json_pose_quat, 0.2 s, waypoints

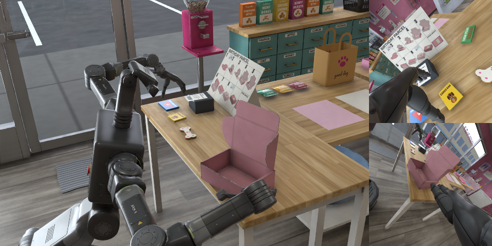R 466 -370 903, 6 16 -98, 34 92 18, 30, tips 55 104 74, 27 143 97, 5 153 102, -18 145 97, -40 123 85. L 334 664 901, 0 0 -100, -98 -18 0, 96, tips 15 12 123, 21 -105 124, 4 -107 126, -13 -107 122, -28 -104 102. Base. Camera 152 -1347 1738, 10 89 -45, 99 -14 -5
{"right": {"position": [0.466, -0.370, 0.903], "rotation": [0.017, 0.176, 0.980, 0.087], "gripper": 0.030, "thumb": [0.055, 0.104, 0.074], "index": [0.027, 0.143, 0.097], "middle": [0.005, 0.153, 0.102], "ring": [-0.018, 0.145, 0.097], "little": [-0.040, 0.123, 0.085]}, "left": {"position": [0.334, 0.664, 0.901], "rotation": [0.002, 0.769, -0.639, 0.001], "gripper": 0.096, "thumb": [0.015, 0.012, 0.123], "index": [0.021, -0.105, 0.124], "middle": [0.004, -0.107, 0.126], "ring": [-0.013, -0.107, 0.122], "little": [-0.028, -0.104, 0.102]}, "base": [0.000, 0.000, 0.000]}

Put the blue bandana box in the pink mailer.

{"right": {"middle": [0.005, 0.154, 0.101]}, "left": {"position": [0.327, 0.695, 0.900], "rotation": [0.000, 0.777, -0.629, 0.001], "index": [0.021, -0.106, 0.124], "ring": [-0.012, -0.106, 0.122], "little": [-0.028, -0.104, 0.103]}}
